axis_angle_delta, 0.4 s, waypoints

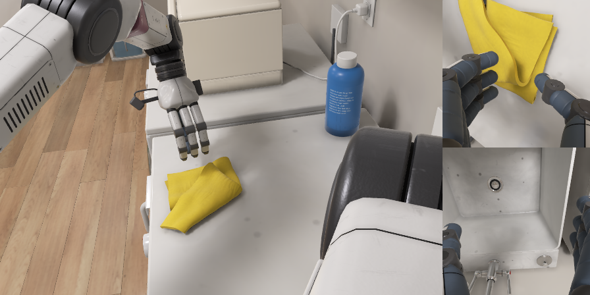R 507 23 547, 0 0 -100, 0 100 0, 126, tips 0 -75 145, 23 74 147, 0 74 147, -23 74 147. L 398 667 380, 11 -45 -89, -21 86 -46, 42, tips 0 31 145, 23 -28 147, 0 -29 147, -23 -29 147. Camera 430 -73 901, 3 81 -58, 99 -11 -9

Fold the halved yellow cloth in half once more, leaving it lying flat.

right position: 0.0 0.0 0.0; rotation: 0.81 -0.58 0.03 0.1
left position: -0.7 -5.5 1.3; rotation: 0.80 0.33 0.49 24.4; gripper: 4.3; thumb: 0.0 -0.1 0.0; index: 0.0 0.0 0.0; middle: 0.0 0.1 0.0; ring: 0.0 0.0 0.0
